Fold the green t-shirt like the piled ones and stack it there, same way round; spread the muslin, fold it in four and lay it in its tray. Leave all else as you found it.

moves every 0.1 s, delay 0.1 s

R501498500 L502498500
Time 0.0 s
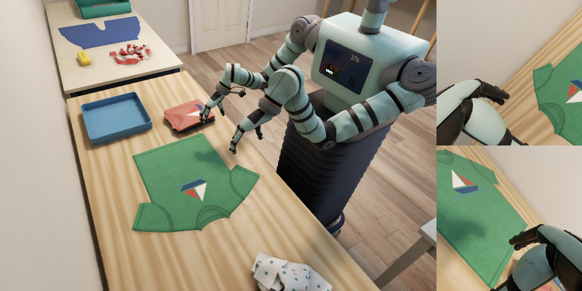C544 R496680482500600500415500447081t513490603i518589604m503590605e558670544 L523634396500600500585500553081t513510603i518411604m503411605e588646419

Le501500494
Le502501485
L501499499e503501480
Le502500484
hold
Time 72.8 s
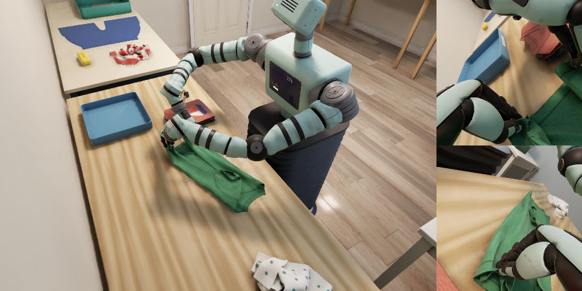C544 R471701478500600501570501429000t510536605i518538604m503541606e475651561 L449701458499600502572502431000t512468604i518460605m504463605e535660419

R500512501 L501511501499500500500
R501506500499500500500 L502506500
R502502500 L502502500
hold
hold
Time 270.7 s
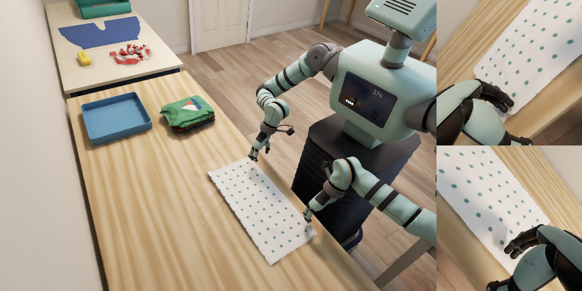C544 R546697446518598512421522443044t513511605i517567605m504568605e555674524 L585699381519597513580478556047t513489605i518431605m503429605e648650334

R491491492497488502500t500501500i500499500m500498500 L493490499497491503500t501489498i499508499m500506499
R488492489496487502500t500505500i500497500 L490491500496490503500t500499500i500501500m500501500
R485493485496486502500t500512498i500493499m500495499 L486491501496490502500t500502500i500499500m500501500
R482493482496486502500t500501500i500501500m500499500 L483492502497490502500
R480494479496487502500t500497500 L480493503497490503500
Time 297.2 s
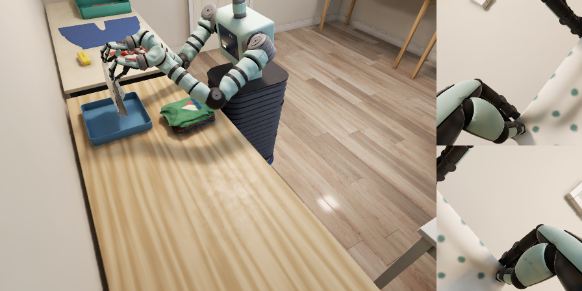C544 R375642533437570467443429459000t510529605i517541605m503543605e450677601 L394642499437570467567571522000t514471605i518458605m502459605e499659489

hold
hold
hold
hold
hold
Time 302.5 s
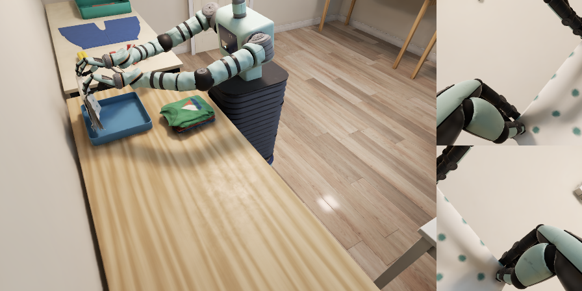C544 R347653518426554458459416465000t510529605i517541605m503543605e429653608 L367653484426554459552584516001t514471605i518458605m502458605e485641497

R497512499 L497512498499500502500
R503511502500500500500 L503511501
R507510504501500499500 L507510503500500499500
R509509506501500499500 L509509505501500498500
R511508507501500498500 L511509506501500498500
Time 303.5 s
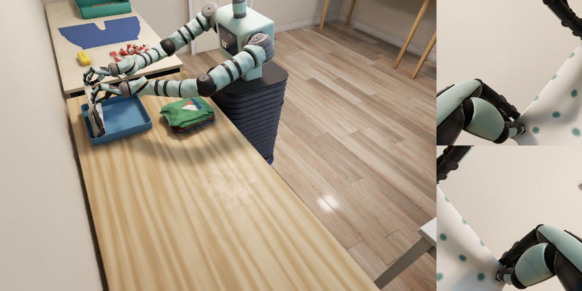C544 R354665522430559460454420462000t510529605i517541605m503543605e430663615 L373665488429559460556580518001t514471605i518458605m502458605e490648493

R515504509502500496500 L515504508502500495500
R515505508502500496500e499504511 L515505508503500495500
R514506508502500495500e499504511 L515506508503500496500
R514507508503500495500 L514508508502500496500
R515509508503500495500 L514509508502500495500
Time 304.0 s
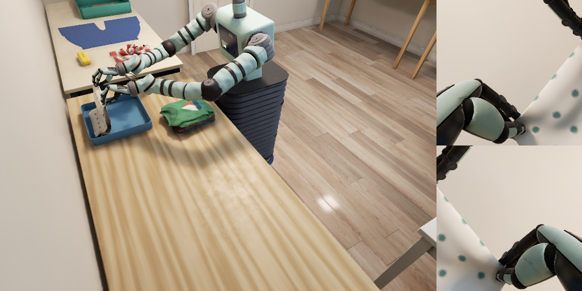C544 R362670527435567463447426459000t510529605i517541605m503543605e430668621 L381670493435566463563574522001t514471605i518458605m502459605e495650489

R514509509503500495500 L514509508503500495500
R514509509503500495500 L515509508503500495500
R514510508503500495500 L515510508503500495500
R514511508503500495500 L514511508503500494500e504501497
R514512508503500494500 L514511508503500494500e503500497
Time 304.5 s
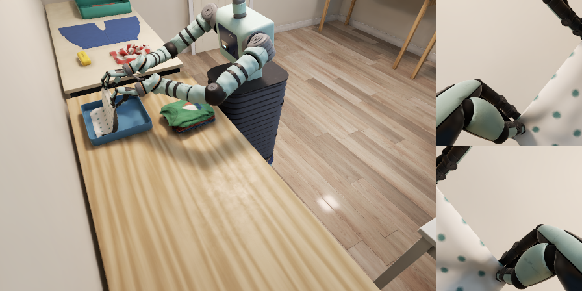C544 R370676531442574467441433455000t510529605i517541605m503543605e432672626 L389676497442574467570566526001t514471605i518458605m502459605e499652486

R514512508503500494500 L513511508503500494500
R513511507503500494500 L513511507503500494500
R512511507503500494500 L512511506503500494500
R511510506503500494500 L511510506503500494500
R509508505503500495500 L510508505503501495500
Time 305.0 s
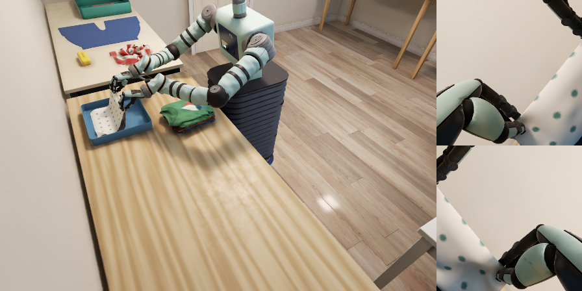C544 R376684535450582472434443451000t510529605i517541605m503543605e434676629 L395684501450582472577557530001t514472605i518458605m502459605e501654484

R508506505503500496500e499499502 L508506504503501496500
R506505504502500497500 L506505504502500496500
R504503503501500497500 L504503503
R502501502 L503502502501500499500
hold
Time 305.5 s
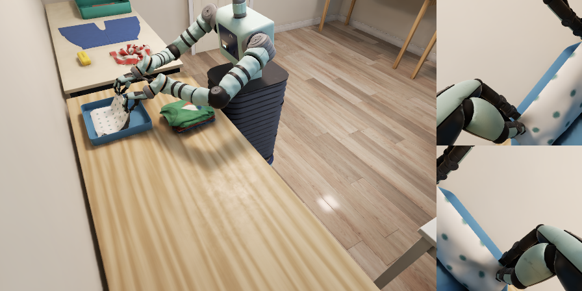C544 R379687537455586475431449449000t510529605i517541605m503543605e434677631 L398687503455586475580551531001t514472605i518458605m502459605e502654484

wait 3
R501498501
R501498502 L500498501
R500498502
L501498501
hold
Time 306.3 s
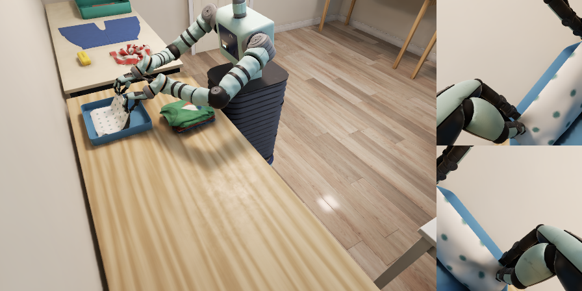C544 R379687537455586475431449449000t510529605i517541605m503543605e434677631 L398687503455586476580551531001t514472605i518458605m502459605e502654484

hold
R502499502501500499500 L502499501500500499500
R503501502 L503501502501500498500
R504503503502500497500 L504503503502500497500
R506505503502500496500 L506505503502500496500
R507506504503500495500 L508507504503500495500
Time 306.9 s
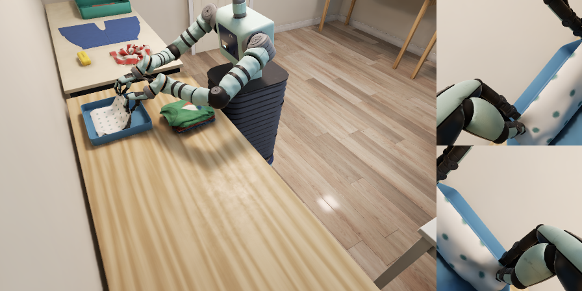C544 R380689538459588477429453448000t510529605i517541605m503543605e435677631 L399689504459588478582547533001t514472605i518458605m502459605e502655484

R508508505503500494500 L508508504503500494500
R509509505503501494500 L508508504503500494500e498496500
R509509505504501494500 L509507505503500494500
R509508505504500494500 L509507505503500494500
R509507505503500494500 L509508505503500494500
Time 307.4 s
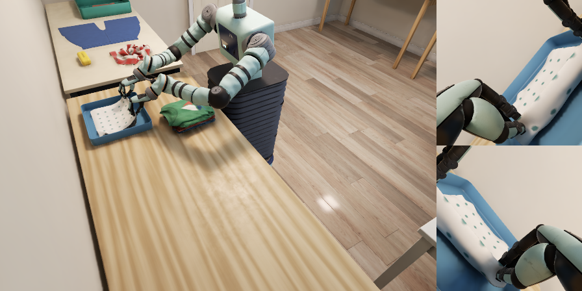C544 R385695541469594484424465446000t510529605i517541605m503543605e436679631 L404694507469593483587535535001t514472605i518458605m502459605e502654484

R508506505502500495500 L508507505503500495500
R506505504502500496500 L507505504503500496500
R505503503502500497500 L505502503502500497500
R503501502 L503500501
L502500501500500499500
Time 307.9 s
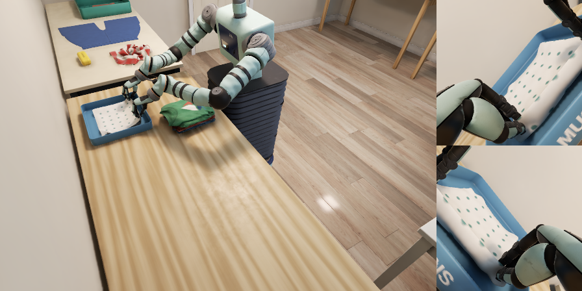C544 R388698542475596487422472445000t510530605i517541605m503543605e437680631 L407698508475596487589528537000t514472605i518458605m502459605e503655484

R501499501
hold
R501498501
hold
Lm502506497
Rt504517494i499492496m500497498 L501497500t500483494i499508496m502502498
R500497500t503504498i500504499m500506499 Lt499495498i499496500m501493500
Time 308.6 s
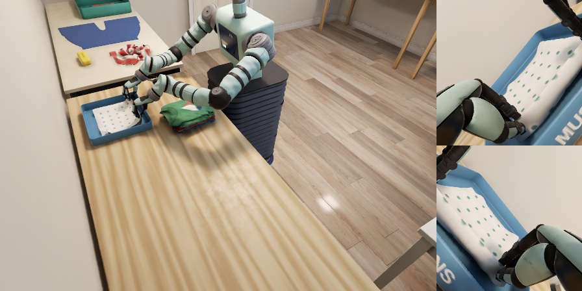C544 R388698543475596487422472445000t510530605i517541605m503543605e437680631 L407698508475596487589528537001t514472605i518458605m503459605e503655484

Rt503495500i500513501m500511500 L500497500t498504499i499486501m500487500
R500497500t503493500i501513500m500511500 L500497500t498506500i499487500m500487500
Rt502492501i500511500 L500497500t499507500i500490499
R501497500t500496500i500504500m500503500 L500497500i500496499m500497500
R500497500 Lt500501500i500499500
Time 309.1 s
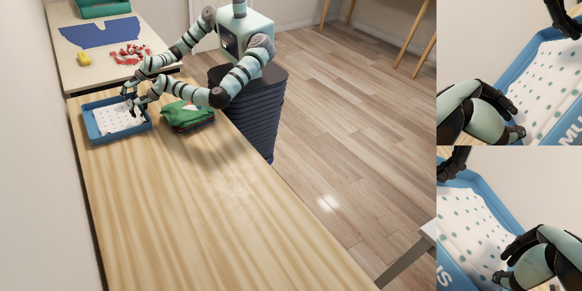C544 R387698542475596487422472445020t513523605i518556605m503556605e437680631 L406697508475596487589528537020t513477604i518444605m504444605e502654484

R500497500 L501497500
R501496501500500499500 L501496500
R501494501 L501494501500500499500i500501500
R501491500501500499500 L501492501501500499500
R501488500501500498500 L500488500501500498500
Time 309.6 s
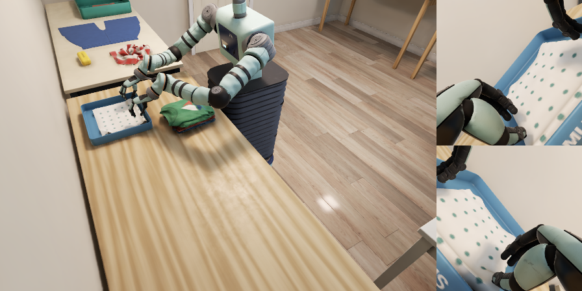C544 R387695542477596488421474444020t513523604i518556605m503556605e436679630 L406695508476596488589527537019t513477604i518445605m503445605e502653483

R501484500501500498500 L500484500501500497500
R500481500502500497500e492489494 L501481500502500497500
R500479500502500496500 L501479500502500497500
R500478500502500496500 L500478500502500496500
R501478500502500496500 L500478501502500496500
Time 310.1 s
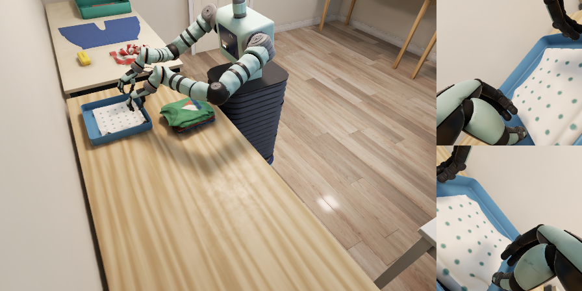C544 R387686542483598491420480444020t513523604i518556605m503556605e433674627 L406686508482598491591520538019t513477604i518445605m503445605e500647482

R501478501502500497500 L501478501502500496500
R500478501502500497500 L501479500502500496500e495484500
R501480500502500497500 L501480500502500497500
R501483500502500497500 L501482500501500498500
R501486500 L501486500501500498500
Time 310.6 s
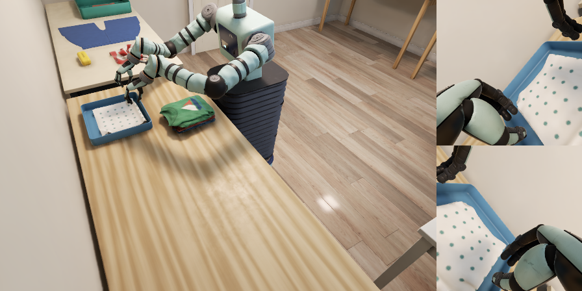C544 R387676542489599495419488443020t513523604i518556605m503556605e431668622 L406676508488599495592513538019t513477604i518445605m503445605e498640482

R501490500501500499500 L500490501501500498500
R501494501501500499500 L500494501
R500496501
hold
hold
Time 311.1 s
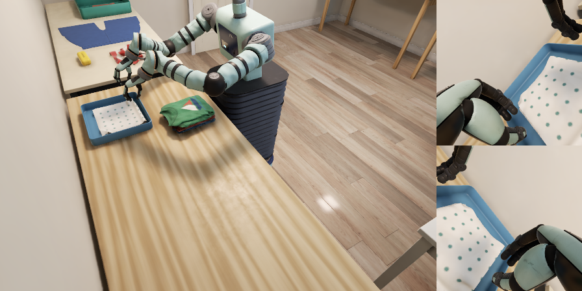C544 R387673542490599496419490443020t513523604i518556605m503556605e430666620 L406673508490599496592511538019t513477604i518445605m503445605e498638482

hold
R502496501t500494500i500506500m500505500 L502496501t500506500i500494500m500494500
R502494502499500500500t500489500i500511500m500511500 L503493501t500512500i500488500m500488500
R503489503t500484500i500516500m500516500 L504489501500501501500t500516500i500484500m500484500
R504485505499500501500t500482500i500517500m500518500 L506485501t500518500i500482500m500483500
R505480507498499501500t500481500i500518500m500518500 L508480501499501501500t500518500i500482500m500482500
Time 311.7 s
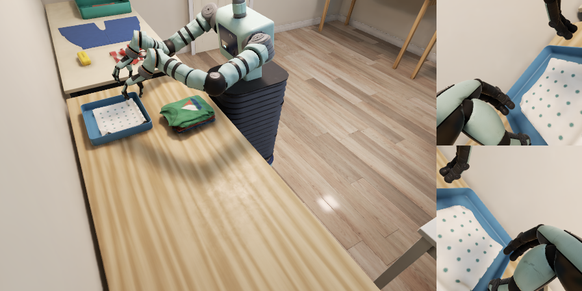C544 R388670543490599495419488443051t512508605i518572606m503572605e430666621 L408669508489599496592512537051t513492605i518428605m503428605e499636481

R506477508498499501500t500482499i500515499m500518500 L510477501499502502500t500518499i500484499m500482500
R507475510498499501500t500487498i500511498 L513475501499502502500i500489499
R507475512498499501500 L516475500499502502500i500494499
R508476514498498502500i500503499 L517476500499502502500
R509478516498498502500 L518478499500501502500t500501500
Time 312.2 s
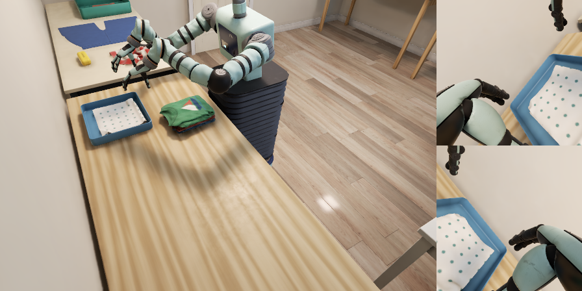C544 R391657549487599490421484441081t512489603i518588604m503589605e428664623 L414657508485599494593516534081t513510604i518411604m503411605e504630476

R509479518498499502500i500501500 L519479498500501502500
R510480519499499502500 L521480497499502502500
R510481521499498502500 L523481496499502502500
R511482523499498501500 L525482495499502502500
R511482525499498501500 L526483494499502502500
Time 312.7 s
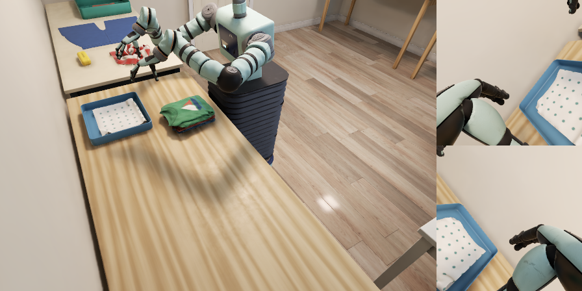C544 R396647559484598486423479439081t512489603i518589604m503589605e427664628 L426647506480598493593521531081t512510603i518411604m503411605e514625470

R511483526499499502500 L527484493500501502500
R511487525499499501500 L527486493500501501500
R511489524499498501500 L525488493499501501500
R509491521 L521491494499501501500
R507494516500499500500 L516494496500501501500
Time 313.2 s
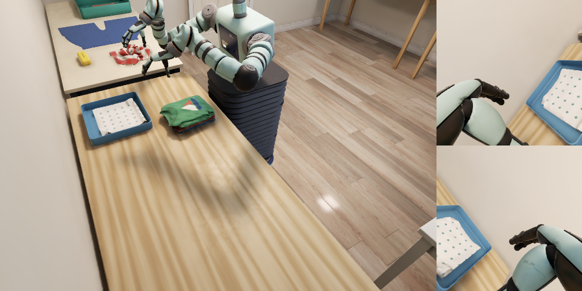C544 R401640572481597483426474438081t512489603i518589604m503589605e424663638 L439640502476597493593525528081t512510603i518411604m503411605e528621465

R504496511500500500500 L511496497
R503496507 L507497498
R502497504500500500500 L504498499
hold
hold
